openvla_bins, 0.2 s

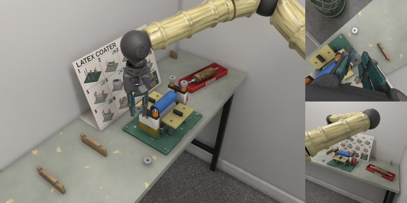R -48 21 913, 0 78 63, -100 -1 1, 24. Base. Camera 792, 0 -77 -63

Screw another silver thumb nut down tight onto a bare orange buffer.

131 110 137 129 73 84 0 128 128 128
